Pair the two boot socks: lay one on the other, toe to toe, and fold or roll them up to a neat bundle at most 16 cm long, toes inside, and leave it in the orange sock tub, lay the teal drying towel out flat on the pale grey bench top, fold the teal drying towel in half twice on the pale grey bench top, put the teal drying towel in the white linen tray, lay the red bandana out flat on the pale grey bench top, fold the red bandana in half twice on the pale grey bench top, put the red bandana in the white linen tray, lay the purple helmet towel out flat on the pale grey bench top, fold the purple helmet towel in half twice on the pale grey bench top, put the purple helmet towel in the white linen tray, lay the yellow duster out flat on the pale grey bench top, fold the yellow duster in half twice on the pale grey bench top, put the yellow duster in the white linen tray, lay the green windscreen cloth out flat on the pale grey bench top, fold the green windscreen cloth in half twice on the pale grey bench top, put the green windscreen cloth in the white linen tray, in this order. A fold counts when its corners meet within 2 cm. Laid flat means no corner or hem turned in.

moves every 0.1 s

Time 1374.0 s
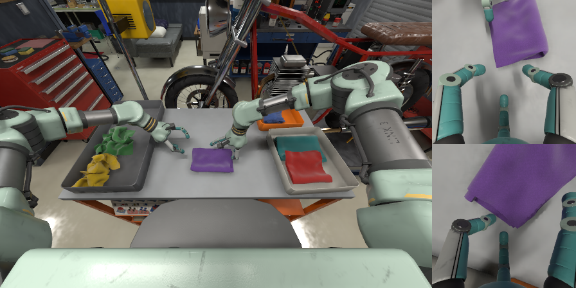C552 R516641346490599499486500599086t500475647i588551636m478512647e577546322 L456637355561579500520485403074t500545647i539478647m461478646e383560302 E500552

hold
R498503499
R495508498
R494512498
R495513498
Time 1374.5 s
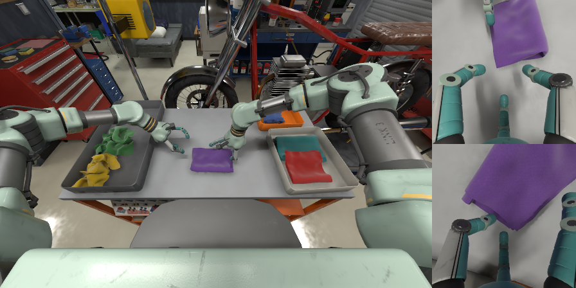C552 R515644346490599499486500599086t500475647i588551636m478512647e576547322 L456637355561579500520485403074t500545647i539478647m461478646e382560303 E500552

R498514498
R499513498
R500509499
hold
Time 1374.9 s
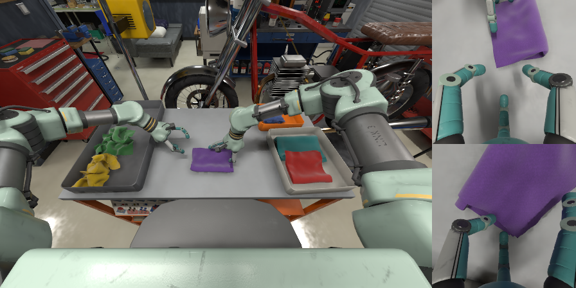C552 R514648345490599499486500599086t500476647i588551636m478512647e574551323 L456637355561579500520485403074t500545647i539478647m461478646e382560302 E500552

hold
hold
Rt500497500
Rt500492500
Rt500492500
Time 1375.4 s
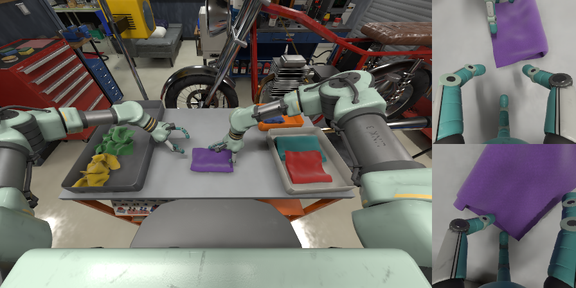C552 R514648346490599499486500599088t500472646i588551636m478512647e574551323 L456637355561579500520485403074t500545647i539478647m461478646e383561303 E500552

R501500498t500491501
Rt500491501
hold
hold
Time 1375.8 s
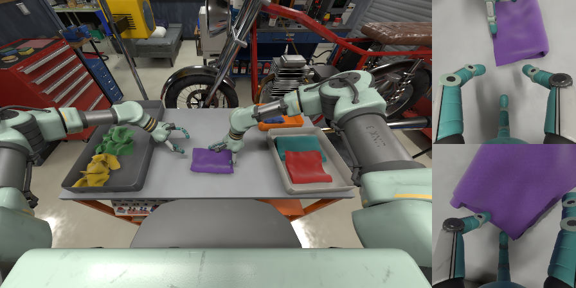C552 R514648346490599499486500599092t500465646i588551636m478512647e574551323 L456637355561579500520485403074t500545647i539478647m461478646e383561303 E500552

hold
Rt500498500
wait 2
R502495498
R503489498500501501500
R505483499500506503500
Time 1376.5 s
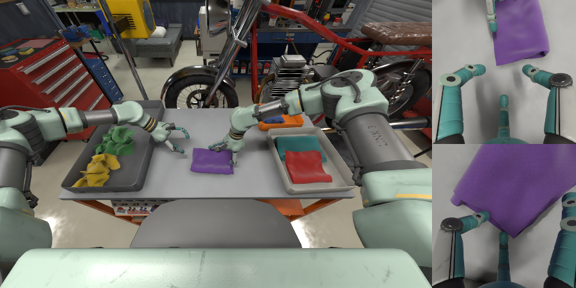C552 R514648345490599499486500599094t500463646i588551636m478512647e575550323 L456637355561579500520485403074t500545647i539478647m461478646e383560302 E500552

R507480499499511505500
R509481499499516507500
R511483499498518509500
R514487498497519510500e528496490
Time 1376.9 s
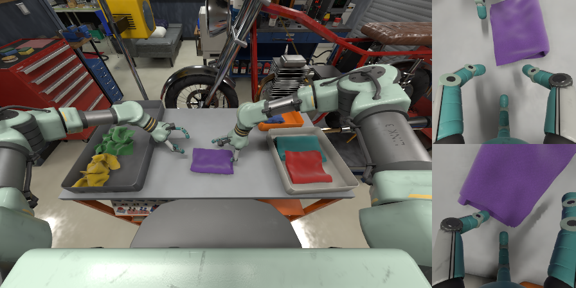C552 R517641345481598500503501600094t500462646i588551636m478512647e581547321 L456637355561579500520485403074t500545647i539478647m461478646e382560303 E500552

R516489498496518512500
R520492497496517512500
R523494496495516513500
R522496495496514511500
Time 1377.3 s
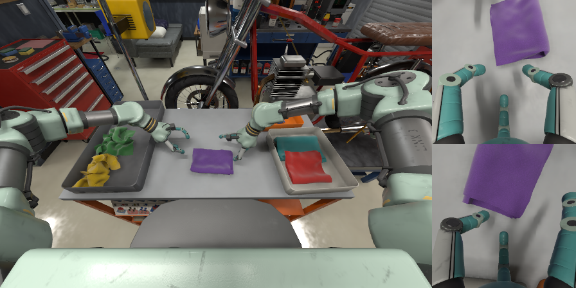C552 R522640345470595500520506598094t500462646i588551636m478512647e593548316 L456638355561579500520485403074t500545647i539478647m461478646e383561303 E500552

R519497495497510509500
R512499496498506505500
hold
hold
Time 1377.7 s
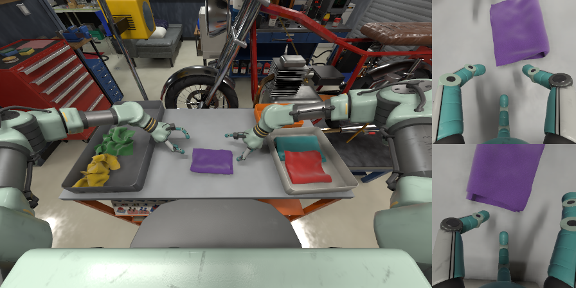C552 R526639344463593500528511595094t500462646i588551636m478512647e600550312 L456638355561579500520485403074t500545647i539478647m461478646e382561303 E500552

hold
hold
hold
R500497498501496499500t500487500i455474511m478513500
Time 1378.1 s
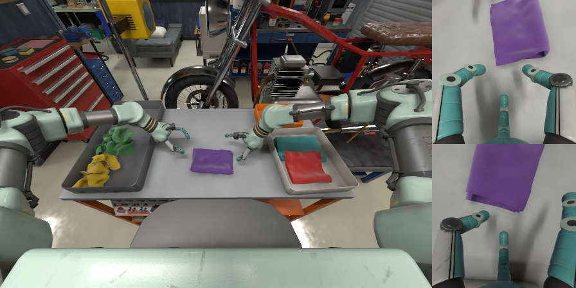C552 R526639344463593500529512595094t500462646i588551636m477512647e600550312 L456638355561579500520485403074t500545647i539478647m461478646e382561303 E500552

R499496499503492498500
R497495499504486496500
R496495500505482495500m492505499
R495495500506480495500
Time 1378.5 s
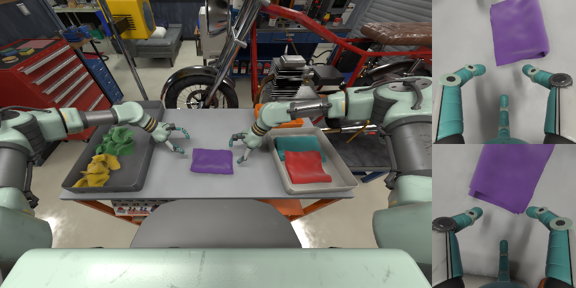C552 R525638344467594498514507599085t500450646i544526647m457525647e598549313 L456638355561579500520485403074t500545647i539478647m461478646e382561303 E500552

R495496501506479495500
R495496501507479494500
R496497500507479494500
R496497500507478494500
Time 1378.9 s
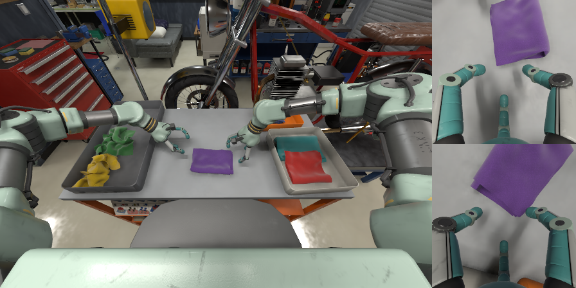C552 R524637345472596498493500600085t500450646i544526647m456525647e595548315 L456638355561579500520485403074t500545647i539478647m461478646e382561303 E500552

R496498499506478494500
R497498500506478494500
R496498500506479494500
R497498500506479495500
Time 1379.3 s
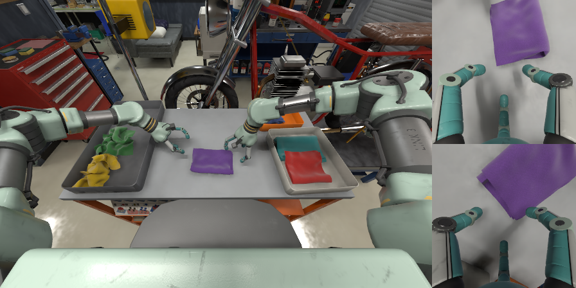C552 R523637345479598499469494595085t500450646i544526647m456525647e591548317 L456638355561579500520485403074t500545647i539478647m461478646e382561303 E500552

R497498500505478496500
R497499500504478497500
R497500500503478497500
R497501500503478498500
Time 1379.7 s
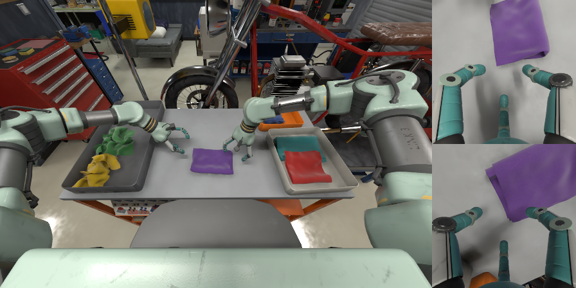C552 R522637346484599499444492582085t500450646i544526647m456525647e588548318 L456638355561579500520485403074t500545647i539478647m461478646e382561303 E500552

R497502500503477498500
R497504500503477498500
R498505500503477498500
R498505500503477498500
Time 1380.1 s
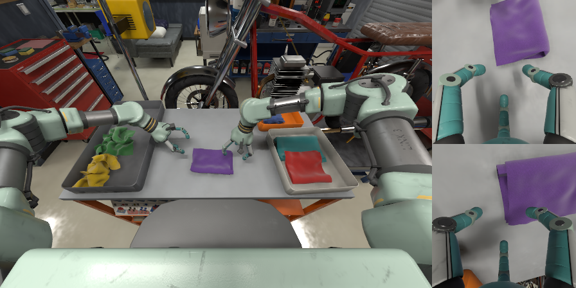C552 R521639346486599498424491565085t500450646i544526647m456525647e586550319 L456638355561579500520485403074t500545647i539478647m461478646e383561303 E500552

R498505500503478498500
R498506500503478498500
R498507500503478497500
R498506500502481498500
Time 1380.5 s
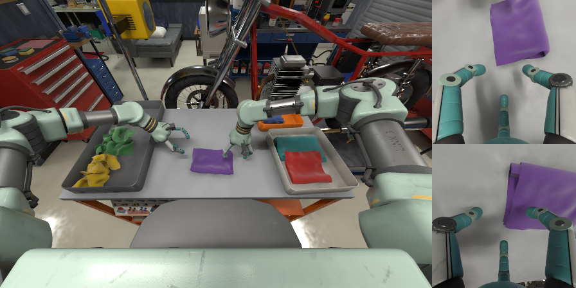C552 R520641347490599498410491543085t500450646i544526647m456525647e584553320 L456638355561579500520485403074t500545647i539478647m461478646e382561303 E500552

R498504500502485498500
hold
hold
hold
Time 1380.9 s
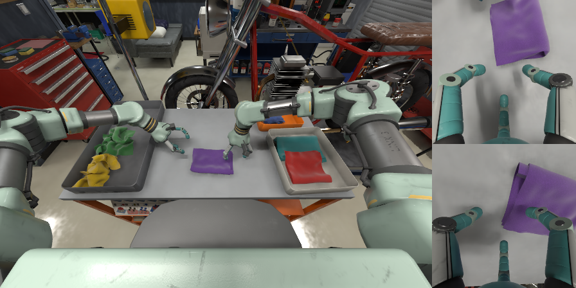C552 R520642347491600499406492534085t500450646i544526647m456525647e583554320 L456638355561579500520485403074t500545647i539478647m461478646e383561302 E500552

hold
Rt500491500
hold
Rt500487499
Rt500487498
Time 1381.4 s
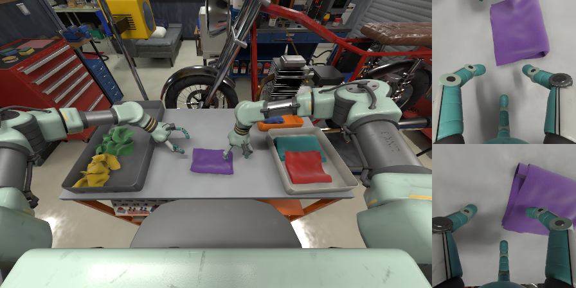C552 R520642347491600499406492534093t500438646i544526647m456525647e583554320 L456638355561579500520485403074t500545647i539478647m461478646e383561303 E500552

Rt500487498
Rt500488497
Rt500490498
Rt500492498
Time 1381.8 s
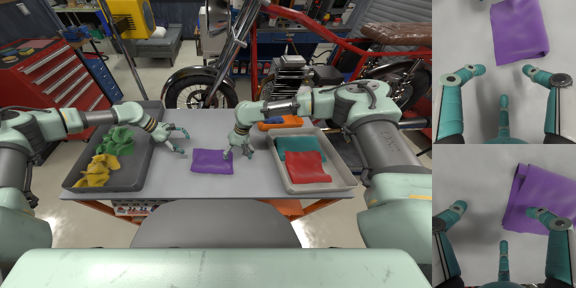C552 R520642347491600499406492534103t500423643i544526647m456525647e583554320 L456638355561579500520485403074t500545647i539478647m461478646e382561303 E500552

hold
Rt500495499
hold
Rt500497500
Rt500497500
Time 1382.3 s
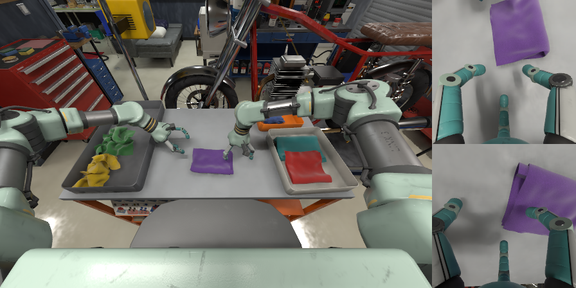C552 R520642347491600499406492534107t500416642i544526647m456525647e583554320 L456638355561579500520485403074t500545647i539478647m461478646e383561303 E500552

Rt500497500
R500500498t500496499
R500502498t500495499
R499505498t500495499
R499507498t500496499
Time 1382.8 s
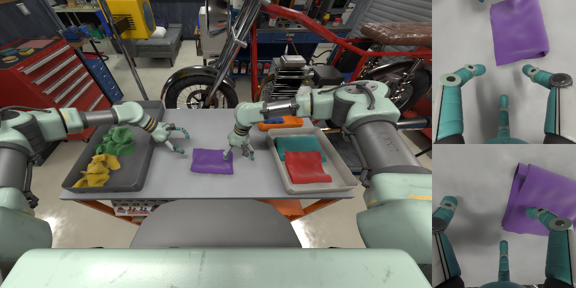C552 R520643347491600499406492534112t500410641i544526647m456525647e583555320 L456638355561579500520485403074t500545647i539478647m461478646e382561303 E500552

R499509498t500495498
R499509498t500495498
R500510498t500495498
R500510498t500495498
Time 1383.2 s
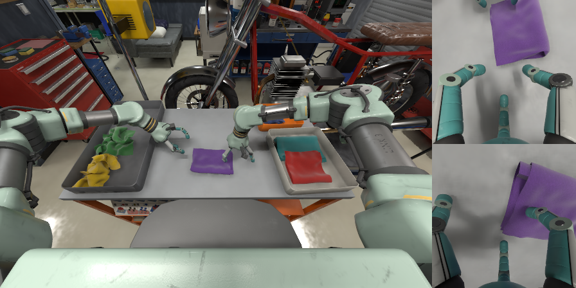C552 R519647347491600499406492534116t500404639i544526647m456525647e582557320 L456638355561579500520485403074t500545647i539478647m461478646e383561303 E500552

R501510499t500495498
R501507499t500495497
R501504500t500495496
Rt500494496
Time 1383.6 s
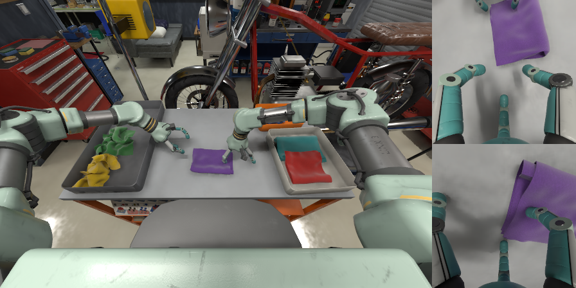C552 R519650347491600499406492534120t500398635i544526647m456525647e581560320 L456638355561579500520485403074t500545647i539478647m461478646e383561303 E500552

Rt500497498
Rt500498499
Rt500497498
Rt500497498m500501500
Rt500497497m508496500
Rt500497497
Rt500498498
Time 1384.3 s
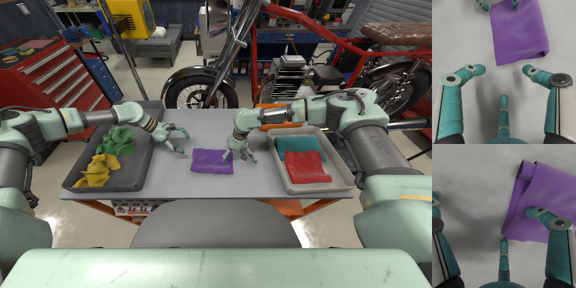C552 R519650347491600499406492534121t500391630i544525647m460523647e581560320 L456638355561579500520485403074t500545647i539478647m461478646e383561303 E500552

Rt500499500
hold
Rt500499500
hold
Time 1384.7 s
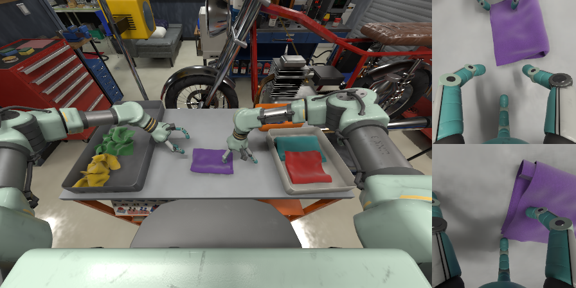C552 R519650347491600499406492534120t500390630i544525647m463522647e581560320 L456638355561579500520485403074t500545647i539478647m461478646e383561303 E500552

hold
hold
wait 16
Rm505497501
hold
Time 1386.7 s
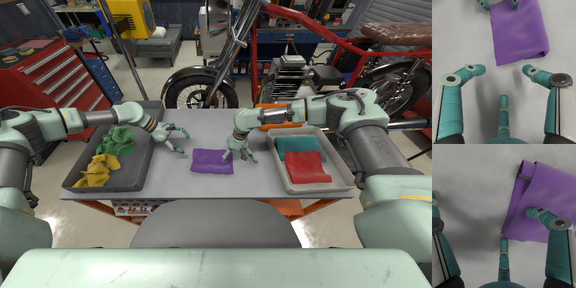C552 R519650347491600499406492534120t500389629i544525647m464521647e581560320 L456638355561579500520485403074t500545647i539478647m461478646e383561303 E500552

hold
R501499498
hold
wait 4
R500500498501500500500
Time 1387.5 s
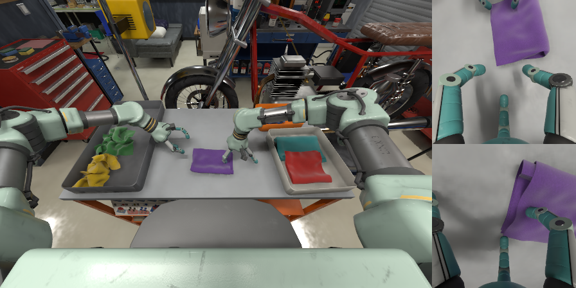C552 R519649347491600499406492534117t500389629i544525647m467519647e582560320 L456638355561579500520485403074t500545647i539478647m461478646e383561303 E500552

R500499498e498499501
R500499498502500500500e498498501
hold
Rm502499500
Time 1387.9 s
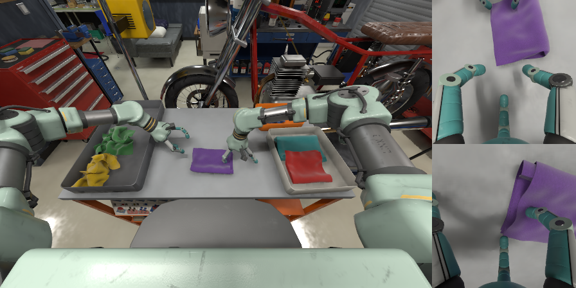C552 R519649347491600500406491534117t500389629i544525647m468519647e581558320 L456637355561579500520485403074t500545647i539478647m461478646e382560303 E500552

hold
hold
Rm506496500
R501499499m506496500
Rm507496499
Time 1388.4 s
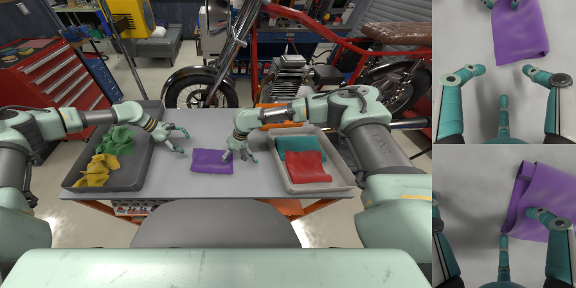C552 R519649347491600501406491534113t500389629i544525647m472516648e581558320 L456637355561579500520485403074t500545647i539478647m461478646e382560303 E500552

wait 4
Rt500499499
hold
hold
R501499500496500500500
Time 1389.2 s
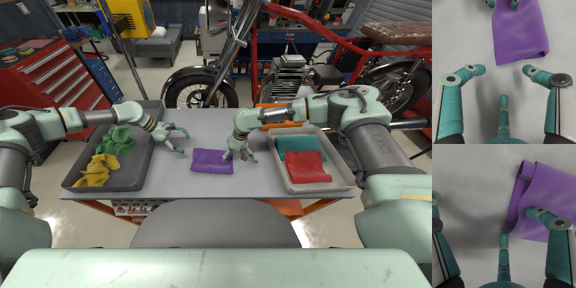C552 R519649347491600501406491534111t500388628i544525647m476514647e581558320 L456637355561579500520485403074t500545647i539478647m461478646e382560303 E500552

R501498501492500500500
R501497502486500500500
R501494502483500500500
R500491501484500500500m501499500
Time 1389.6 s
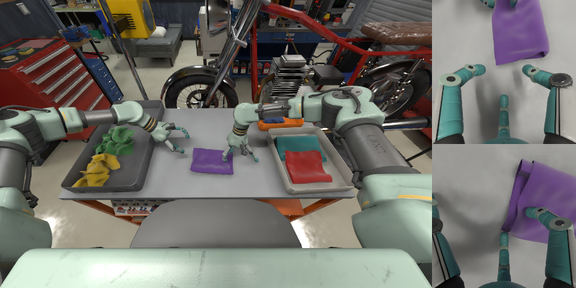C552 R520648347491599488406496535110t500388628i544525647m477514646e579559321 L456637355561579500520485403074t500545647i539478647m461478646e382560303 E500552

R500487501488500501500
R500485500
R501484500498500500500
R501484499501502499500
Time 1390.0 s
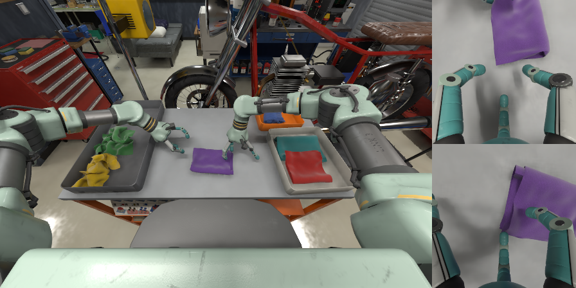C552 R519644347491597478406499535110t500388628i544525647m477513646e577558322 L456637355561579500520485403074t500545647i539478647m461478646e382560302 E500552

R502484499503505498500
R502487498505511497500
R501490498507515495500
R501492497508518494500
